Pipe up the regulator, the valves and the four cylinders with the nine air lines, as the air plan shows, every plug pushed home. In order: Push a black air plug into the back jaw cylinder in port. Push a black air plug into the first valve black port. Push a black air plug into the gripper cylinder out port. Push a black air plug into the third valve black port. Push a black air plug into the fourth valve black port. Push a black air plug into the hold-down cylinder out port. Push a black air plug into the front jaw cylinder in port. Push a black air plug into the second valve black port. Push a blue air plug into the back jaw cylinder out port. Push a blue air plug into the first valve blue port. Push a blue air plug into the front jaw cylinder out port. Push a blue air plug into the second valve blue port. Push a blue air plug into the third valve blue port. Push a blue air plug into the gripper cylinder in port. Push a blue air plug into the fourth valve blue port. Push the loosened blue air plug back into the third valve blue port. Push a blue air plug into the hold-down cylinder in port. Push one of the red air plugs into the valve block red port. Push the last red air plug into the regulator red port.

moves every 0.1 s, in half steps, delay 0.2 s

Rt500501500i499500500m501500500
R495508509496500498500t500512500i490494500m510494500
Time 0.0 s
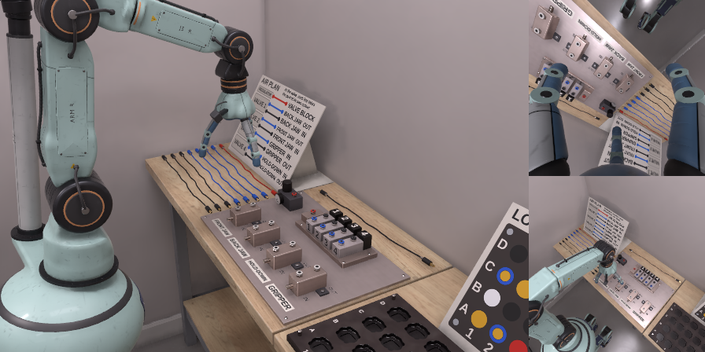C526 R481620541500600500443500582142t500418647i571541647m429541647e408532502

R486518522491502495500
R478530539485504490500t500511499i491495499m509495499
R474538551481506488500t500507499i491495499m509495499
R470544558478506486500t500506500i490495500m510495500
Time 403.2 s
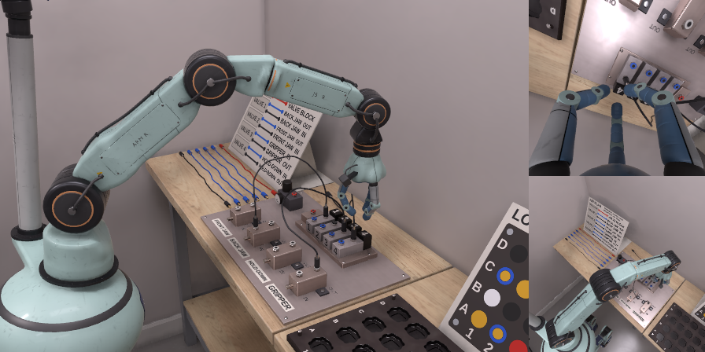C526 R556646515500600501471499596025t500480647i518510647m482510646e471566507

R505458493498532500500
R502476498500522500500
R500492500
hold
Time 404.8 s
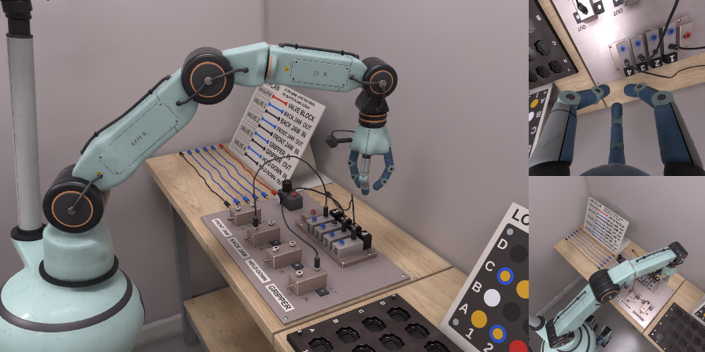C526 R556633517500600500546500589025t500480647i518510647m482510646e470565508

R494496521500536500500
R494496521500536500500
R497496523500536500500
R497498523500536500500
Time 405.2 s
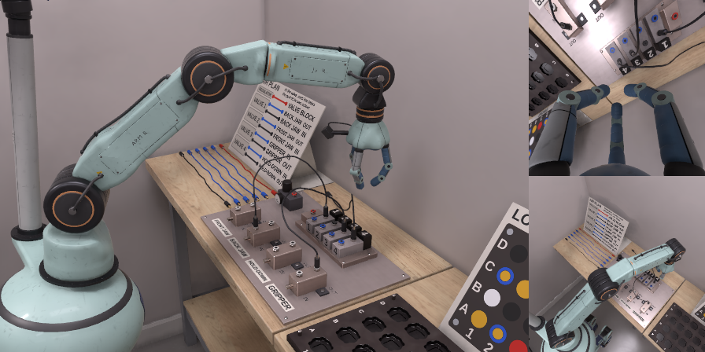C526 R555631521500600500568500573025t500480647i518510647m482510646e469565509

R497500523500536500500
R497500523502536500500
R497498525502536500500
R497498523500534502500
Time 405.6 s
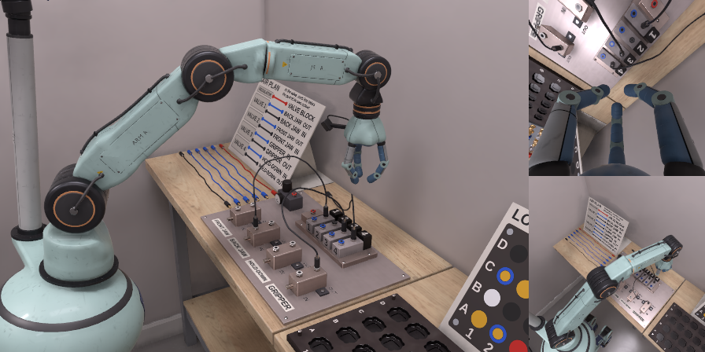C526 R554631527500600500587500549025t500480647i518510647m482510646e469565511

R497500523500534502500
R497500523500536502500
R497500525500538504500
R497502525500536504500
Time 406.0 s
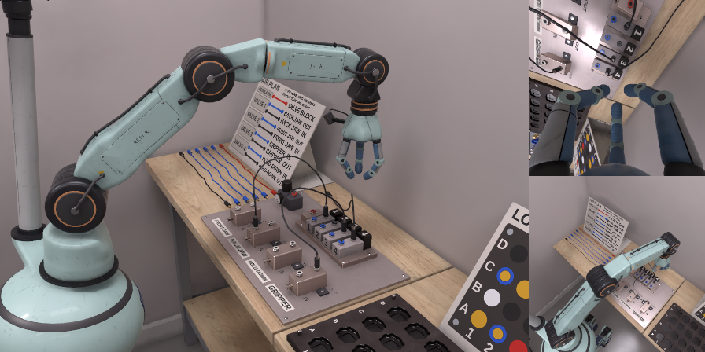C526 R554631531499600500596501527025t500480647i518510647m482510646e469566513

R499502524500536504500
R497500527500536504500
R497500527500534502500
R497500527500534502500
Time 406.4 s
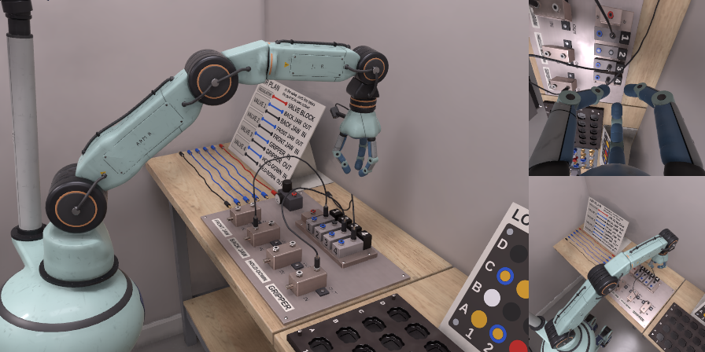C526 R553631537496600501600504500025t500480647i518510647m482510646e471568516

R497500527500536504500
R499500526500536504500
R499500528500536504500
R497500530500536502500
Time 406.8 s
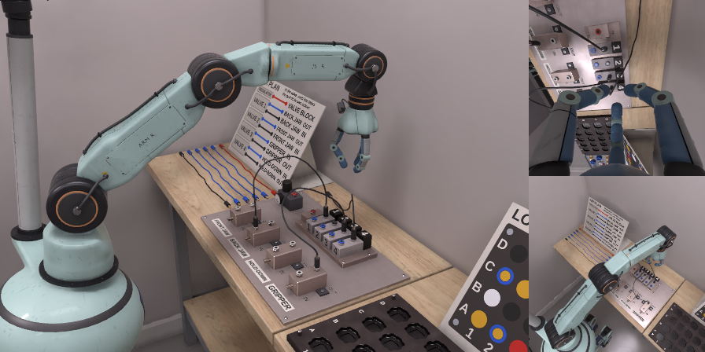C526 R552631543494600502596506473025t500480647i518510647m482510646e472571518

R498498532500536502500
R496498533502536504500
R498502532505534506500
R498502532507534507500
